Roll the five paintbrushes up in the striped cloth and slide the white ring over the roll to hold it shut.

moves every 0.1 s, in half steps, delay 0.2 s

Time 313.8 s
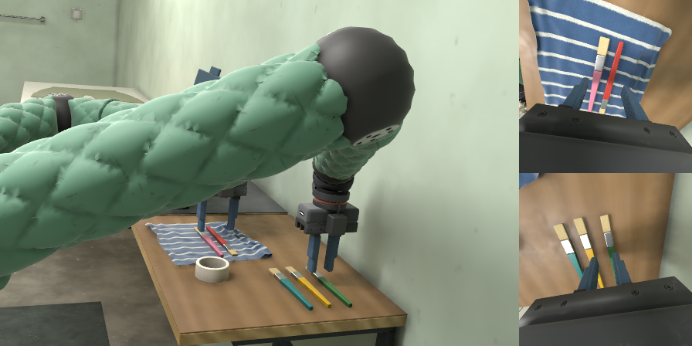C514 R541611514499600501592500539023e524512393 L486612559501600500591499541055e378564616

R506522494 L501516493500502500497
R498522497 L503514496
R498518497 L500512496500500500497
R498514497 L500510496
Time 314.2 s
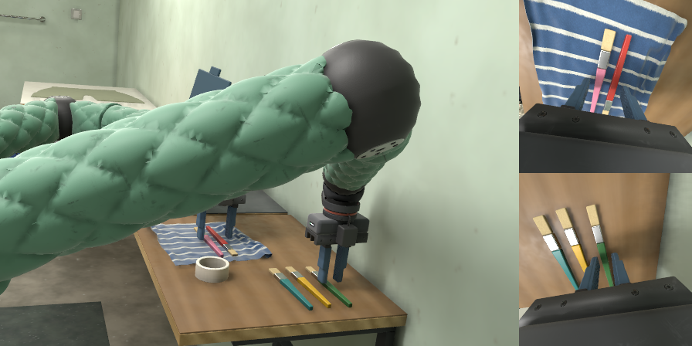C514 R544615513499600501592500539023e525515391 L486615557501600500592499540055e379566616

R498508497 L498506497
L500502496500500500496
hold
hold
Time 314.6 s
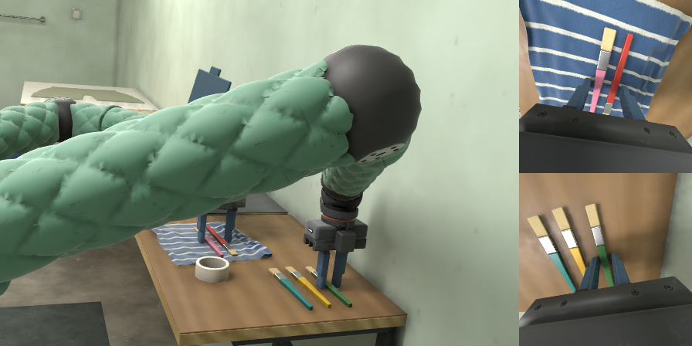C514 R544618513499600501592500539023e526517392 L486617557501600500592499540051e379566616

R501502497
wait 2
R499500498500500500503 L499500498500500500503
R498500497500500500503 L499500498500500500503
R498500497502500499503 L500500496500500500503
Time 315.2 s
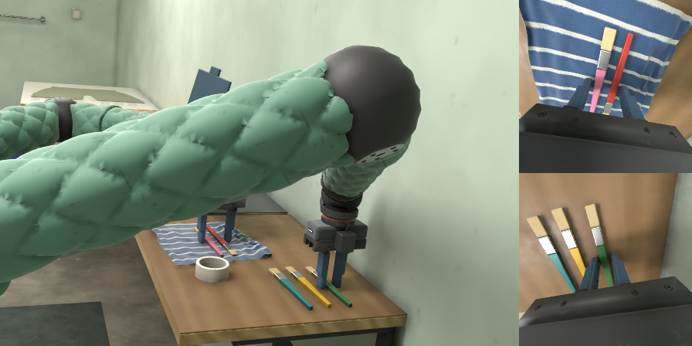C514 R544618513499600501592500539023e526517392 L486617557501600500592499540051e379566616

R500500496502500499497 L500500496500500500497
hold
hold
R501500497500500500496 L501500497500500500496
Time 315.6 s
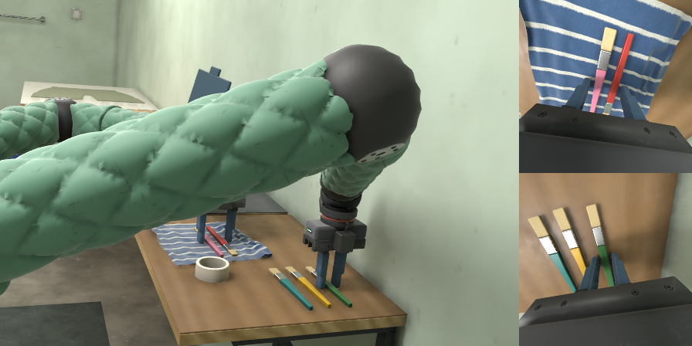C514 R544618513500600502592500539023e526517392 L486617557501600500592499540054e379567616

Re496512546 Le479502503
L500500496500500500497
R499500498
L498500497500500500497
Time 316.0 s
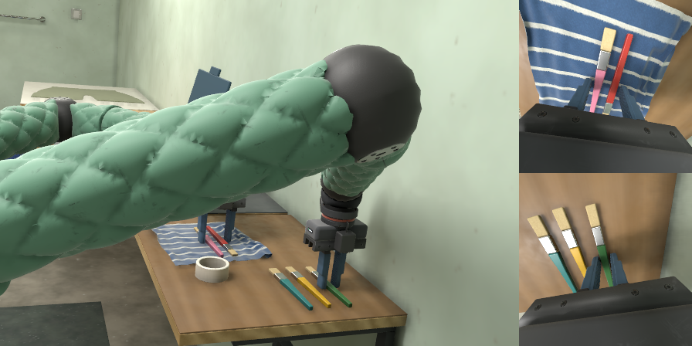C514 R544618513500600502592500539019e526517392 L486617557501600500592499540050e379566616

L499500498
L501500497500500500497
R498502497500500500503
L500500496502500499497
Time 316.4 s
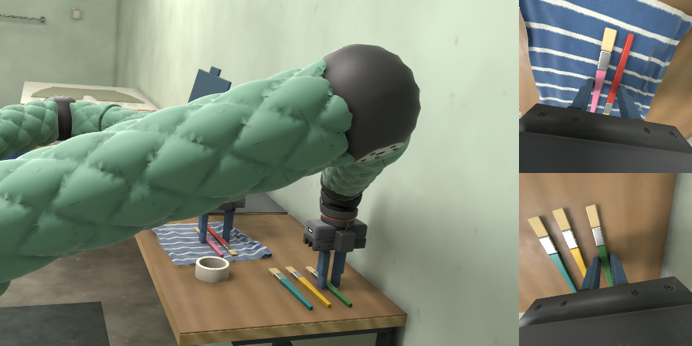C514 R544618513500600502592500539019e525517392 L486617557501600500592499540044e379566616

hold
R500500496500500500497 L498500497500500500497
hold
L501500497
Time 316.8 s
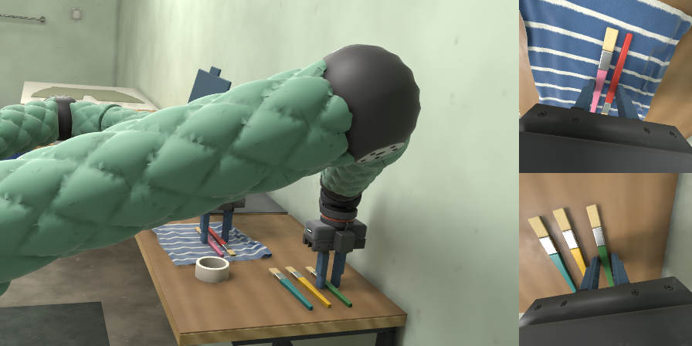C514 R544618513500600502592500539022e525517392 L486617557501600501592499540038e379565616

R499500498500500500497 L501500497500500500497
hold
L500500496500500500497
hold
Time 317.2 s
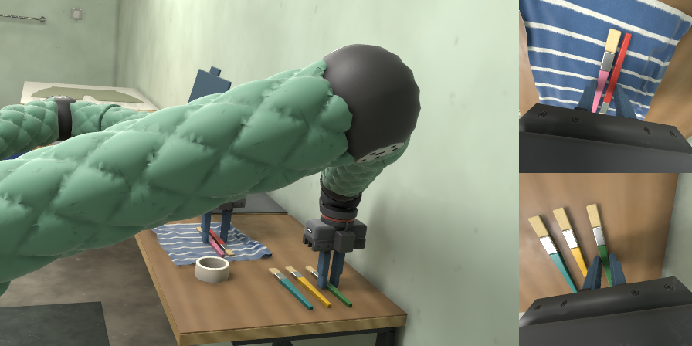C514 R543618513499600501592500539016e525517392 L486617557501600500592499540032e379566616

hold
L499500498
R501502497500500500503
hold
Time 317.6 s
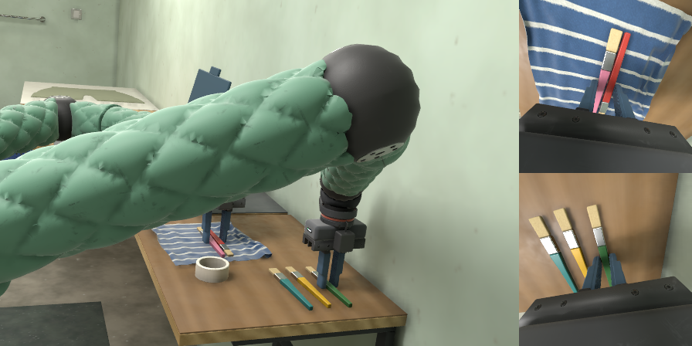C514 R543618513499600501592500539016e525517392 L486617557501600500592499540029e379566616

hold
R500500496500500500497
hold
hold
hold
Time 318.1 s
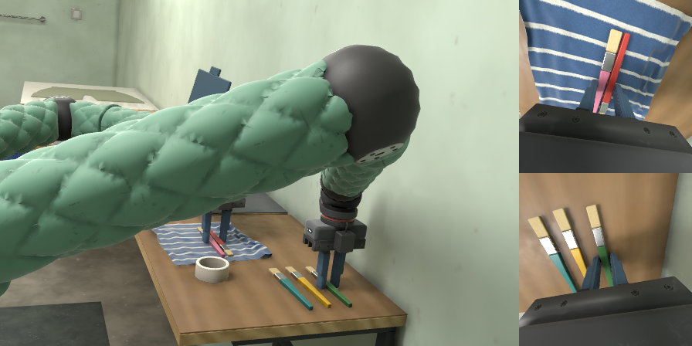C514 R544618513499600501592500539019e525517392 L486617557501600500592499540029e379566616

hold
R501500497502500499497 L500500496500500500497
L500500496500500500496
R499500498500500500497 L500500496500500500509
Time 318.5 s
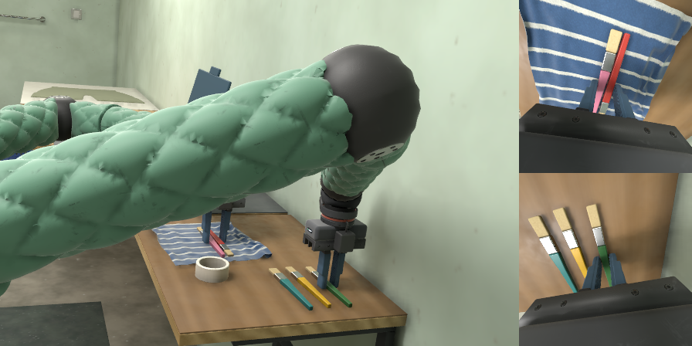C514 R544618513499600501592500539016e525517392 L486617557501600500592499540029e379566616

L501500497500500500497
hold
R500502496500500500496
R500502496500500500509 L500500496501500502496
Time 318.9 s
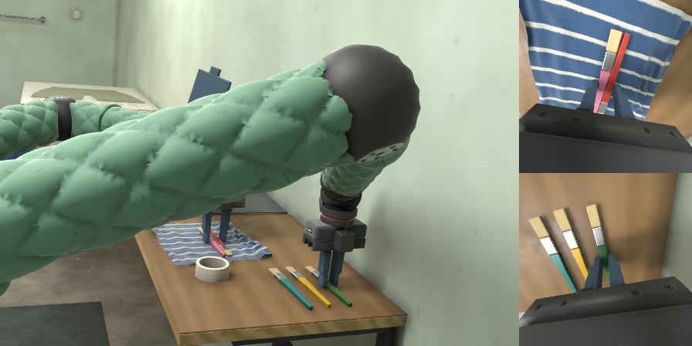C514 R543618513499600501592500539013e525517392 L486617557501600500592499540026e379566616

R500500496 L500500496501500502509
hold
hold
hold
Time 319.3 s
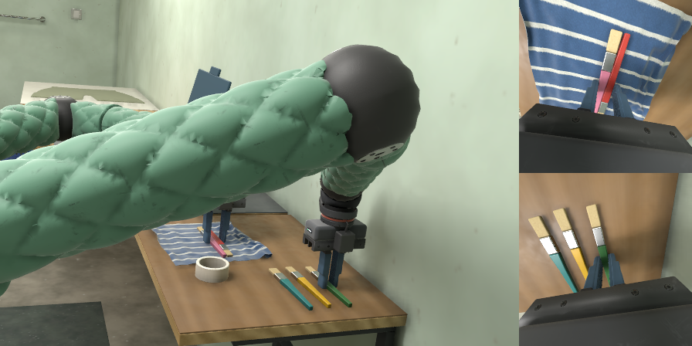C514 R543618513499600501592500539012e525517392 L486617557500600500592500540026e379566616

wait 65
L499500498500500500515
L499500498500500500509
hold
L500500496
hold
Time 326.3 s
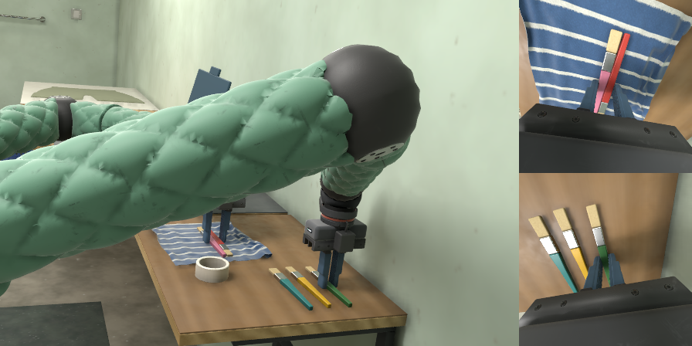C514 R543618513499600501592500539013e525517392 L486617557500600500592500540037e379566616

hold
R501496497 L499494498
R501492497 L499488498
R501484497 L500478496
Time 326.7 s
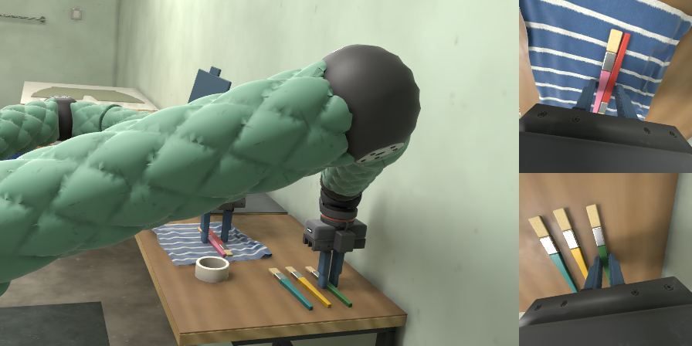C514 R543618513499600501592500539013e525517392 L486617557500600500592500540035e379566616

R500478496 L500472496500500500504
R498478497500496500500 L496470500
R495482496500488500500 L491472505
R495488496500478500500 L484474512
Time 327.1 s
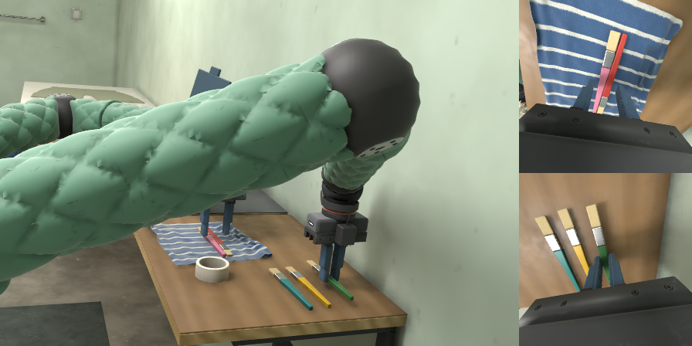C514 R544614513499600501592500539013e525515391 L486612557501600500592499540039e379564616

R493494495500470500500 L478476517
R492498493500464500500 L472478520
R492498493502464499500 L472480520500500500503
R492500493502464499500 L472480520
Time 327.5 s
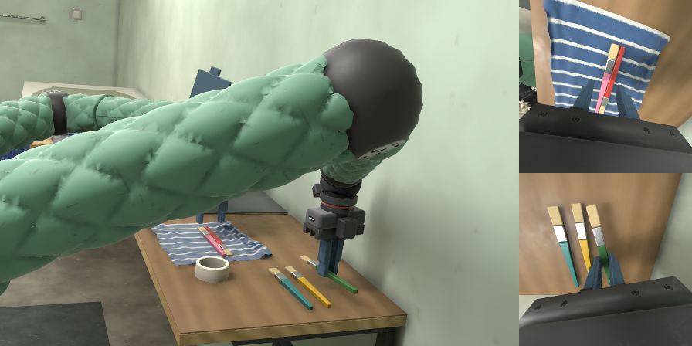C514 R542611513499600501583500556013e525515390 L482606560501600500592499540039e375563616

R492500493500462500500 L471480518500500500505
R491500491500462500500 L472480520e441502505
R491500491500462500500e499514539 L471480521e441500505
R492500493500462500500 L471478521
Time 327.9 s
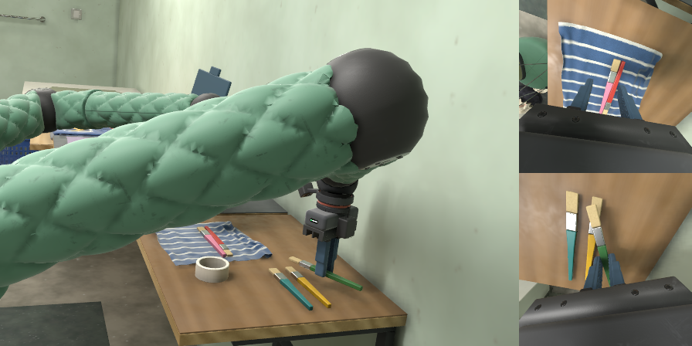C514 R541611511499600501565500576013e526517387 L476602565501600500592499540044e367562617

R492498493500462500500 L471478521500500500503
R493500492500462500500 L472478520
R493498492500462500500 L472478520
R493498492500464500500 L474480519
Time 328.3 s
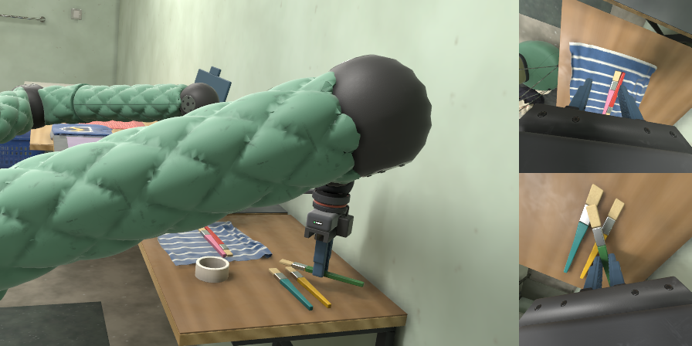C514 R539611510499600501540500592013e527519386 L469597571501600500592499540047e359561618

R492498493500462500500 L473482517501500502504
R494500494500462500500 L474484515
R495502496500462500500 L477488515
R496500497500462500500 L478488514
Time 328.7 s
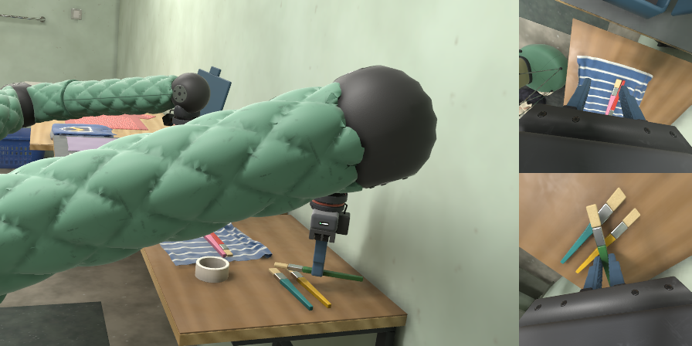C514 R538610509499600500513500599013e528521384 L464593575501600500592499540051e352560618

R496500497502462499500 L481488511
R498500497502462499500 L480490509
R497500495500462500500 L478490510500500500504
R497500495500464500500e499510547 L481490511
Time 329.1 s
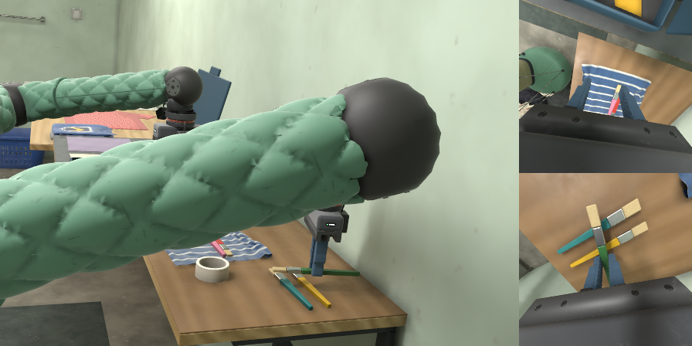C514 R537610509499600500484500599013e529524383 L459591579500600500592499540051e347561618

R498502497500464500500 L481492511
R498500497500462500500 L479492512
R498500497500462500500 L479492512
R498500497500462500500 L481490511
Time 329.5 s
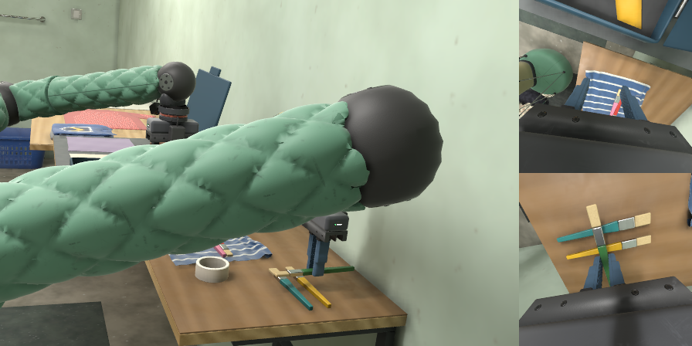C514 R537610509499600500457500590013e530526382 L455589582501600500592499540055e342561618

R498502497500462500500 L481490511500500500504
R498502497500462500500 L481490511
R499502498500462500500 L481492511
R500502500502462499500 L484494509
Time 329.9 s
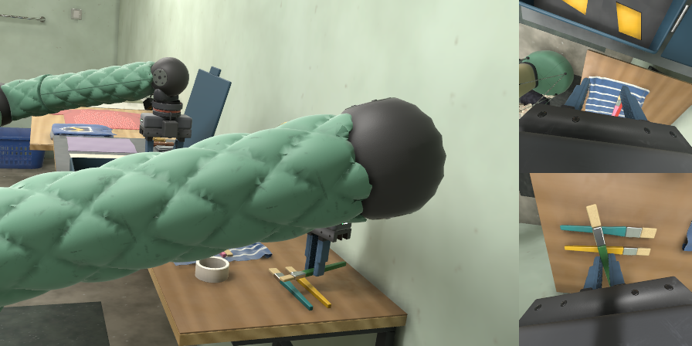C514 R537610509499600499436500577013e531528382 L451587585501600500592499540055e337561617

R500502500502462499500 L489494504
R504502500500462500500e498510549 L494496501
R507502501500464500500
R505502502500464500500
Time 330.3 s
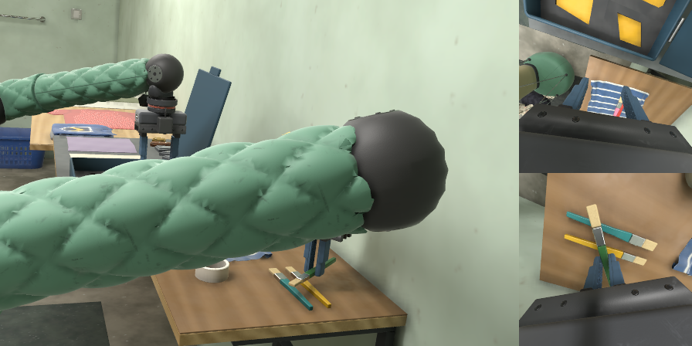C514 R537610510499600499415500553013e532531381 L447585588501600500592499540059e333562617

R505504502500462500500
R505504502500462500500 L500498496
R504504500500462500500
R504502500500462500500
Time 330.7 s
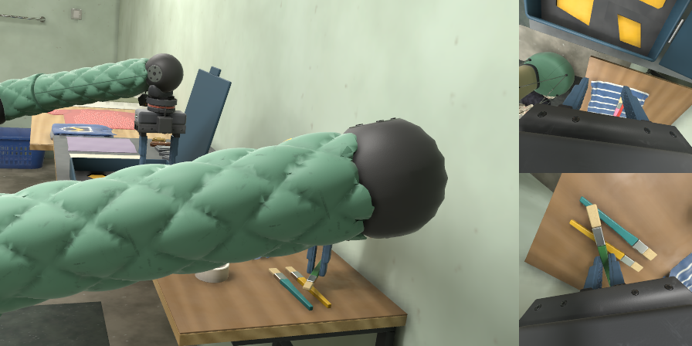C514 R539611511500600499404500527013e532533382 L447586588501600500592499540059e333562617

R507502501502462499500
R507504501502462499500
R505504502500462500500
R505504502500464500500e497508552
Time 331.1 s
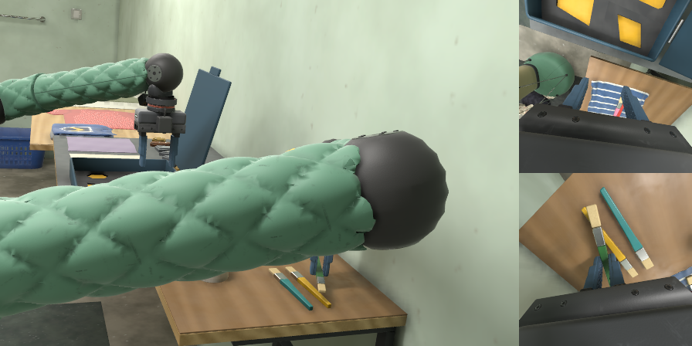C514 R540611512500600499400500499013e533536382 L447585588501600500592499540059e333562617

R504504500500464500500
R504504500500468500500 L500500496
R504510500500474500500
R502514499500482500500
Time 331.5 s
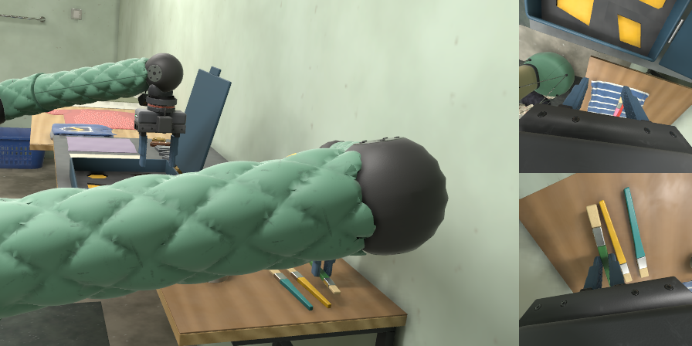C514 R541612513500600499404500471013e534538383 L447585588501600500592499540059e332562617

R499518498
R498518497
R500518496
R502514495
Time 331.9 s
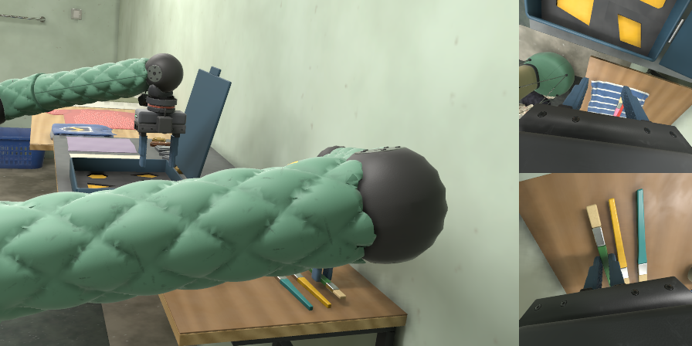C514 R542614514500600499408500462013e534540383 L447585588501600500592499540059e332562617

R503510496500498500500
R501506497
hold
hold
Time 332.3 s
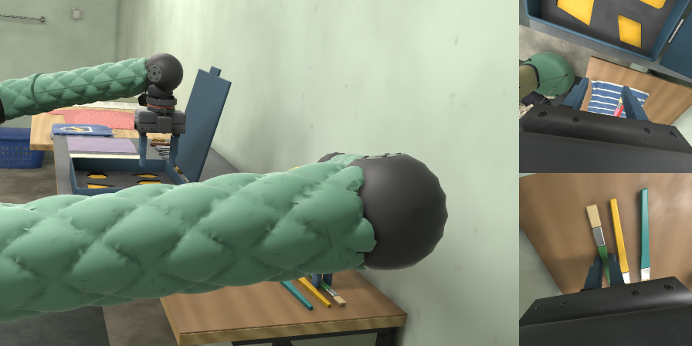C514 R542617513500600499408500461013e534542384 L447585588501600500592499540059e332562617

hold
R498500497502500499515
R498500497502500499506
R501500497
hold
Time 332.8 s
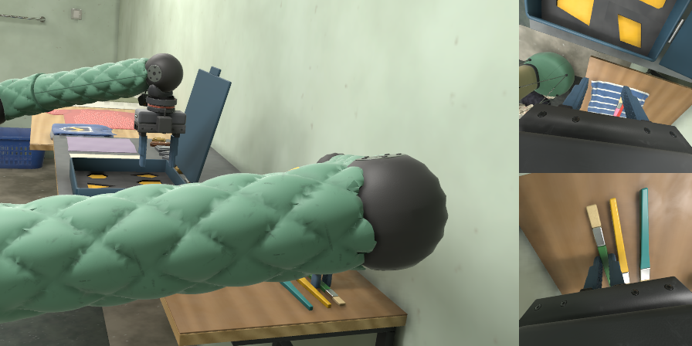C514 R542618513501600499408500461013e534542383 L447585588501600500592499540059e332562617

R501502497500500500497
hold
hold
R499500498500500500497
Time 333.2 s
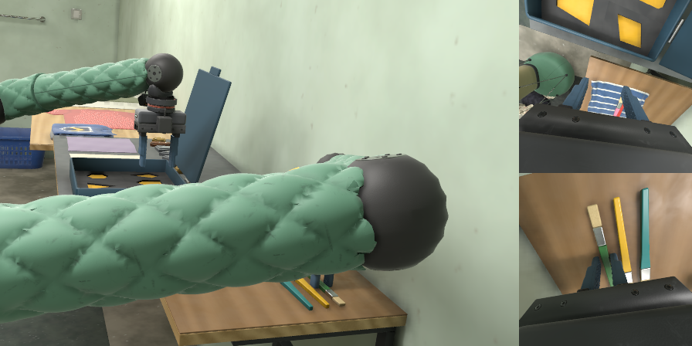C514 R542618513501600499408500461019e534542383 L447585588501600500592499540059e332562617

hold
hold
hold
R500500496
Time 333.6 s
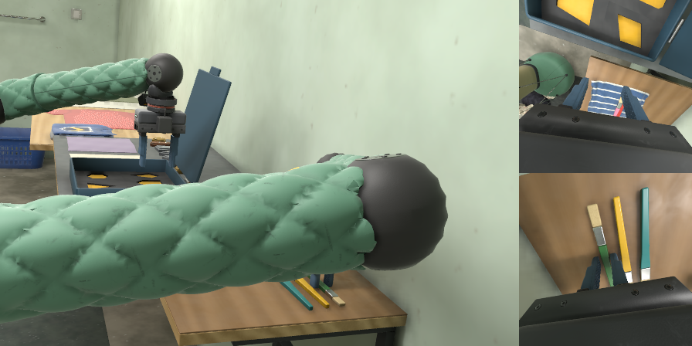C514 R542618513501600499408500461019e534542383 L447585588501600500592499540059e332562617

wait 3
R499498498
R499494498
R501488497
R501486497500500500505
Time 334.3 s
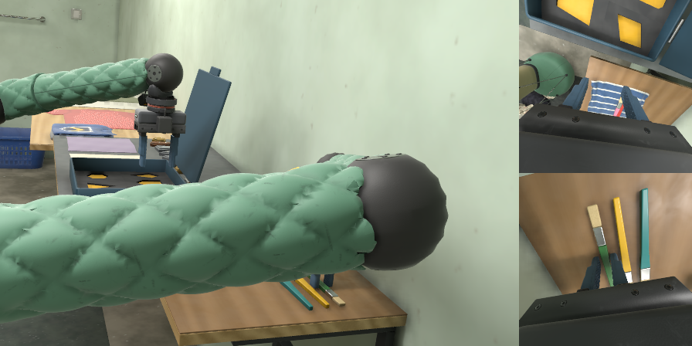C514 R542617513501600499408500461019e534542383 L447585588501600500592499540059e332562617

R498488497
R494492497500500500515
R491496496
R490500494500498500512
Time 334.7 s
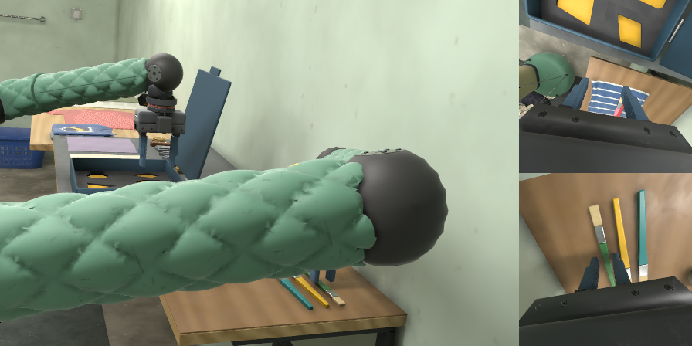C514 R542615513501600499408500461024e534540383 L447585588501600500592499540059e332562617

R489502492
R490502494500498500505
R491504496
R492508498
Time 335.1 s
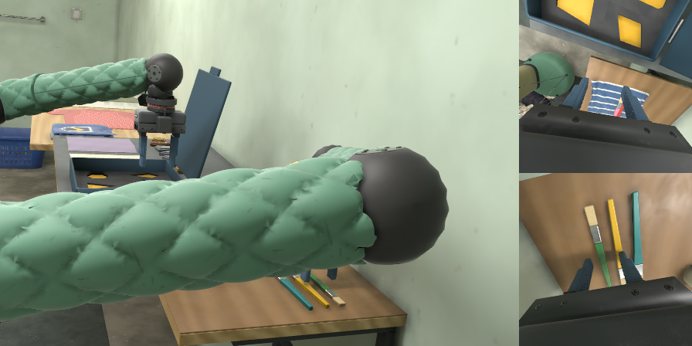C514 R540614513501600499408500460048e534540383 L447585588501600500592499540059e332562617

R496514497
R500516496
R500516496
R500516496
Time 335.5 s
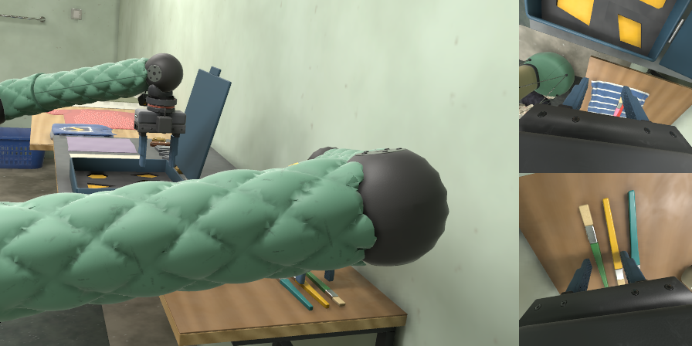C514 R538615513501600499409500460053e534540383 L447585588501600500592499540059e332562617

R501516497500500500497
R503516496500500500509
R503516498501500497497
hold
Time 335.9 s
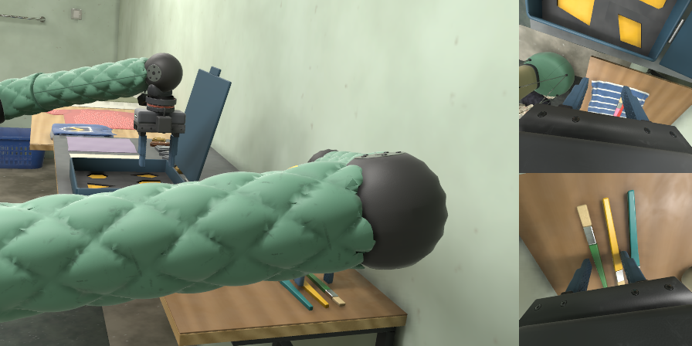C514 R538616513499600499409499460050e534541383 L447585588501600500592499540059e333562617

R501514497
hold
R498500497502500499497
hold
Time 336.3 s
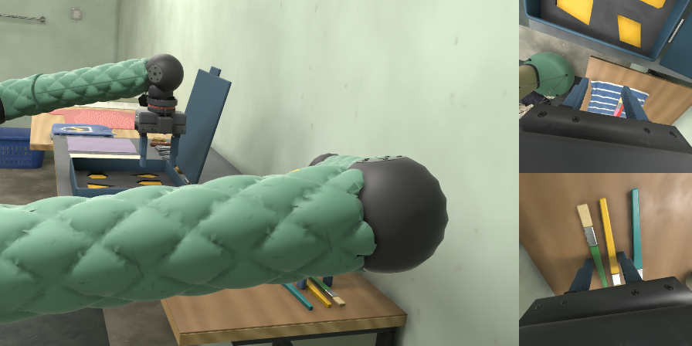C514 R539618513500600499409499460047e535542383 L447586588500600500592500540059e333562617

R500498496500500500497
hold
R501500497500500500497
hold
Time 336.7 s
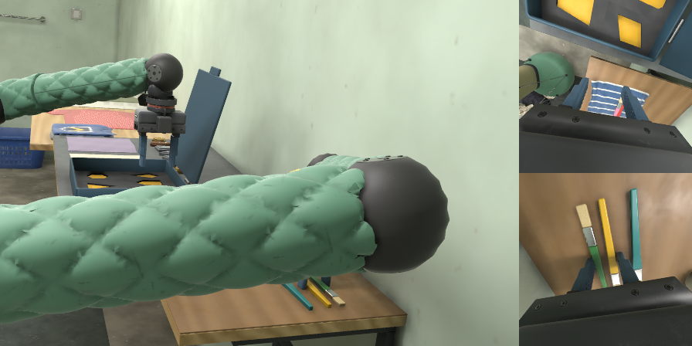C514 R538618513500600499409500460041e535542383 L447585588501600500592499540059e332562617

R499502498500500500497
hold
R501500497500500500497
hold
